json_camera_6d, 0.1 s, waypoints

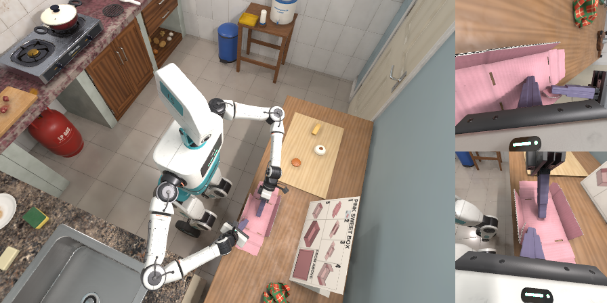R 94 367 1306, 43 -14 89, 79 53 -30, 0. L 167 336 1347, -25 89 37, -30 29 -91, 0. Base. Camera 1356, 0 -49 -87
{"right": {"position": [0.094, 0.367, 1.306], "rotation": [0.432, -0.833, -0.346, 0.791, 0.534, -0.298], "gripper": 0.000}, "left": {"position": [0.167, 0.336, 1.347], "rotation": [0.922, 0.337, -0.191, -0.296, 0.293, -0.909], "gripper": 0.000}, "base": [0.000, 0.000, 0.000]}

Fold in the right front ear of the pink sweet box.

{"right": {"position": [0.109, 0.368, 1.290], "rotation": [0.435, -0.833, -0.341, 0.793, 0.534, -0.293], "gripper": 0.016}, "left": {"position": [0.169, 0.340, 1.368], "rotation": [0.917, 0.349, -0.192, -0.312, 0.331, -0.891], "gripper": 0.000}, "base": [0.000, 0.000, 0.000]}
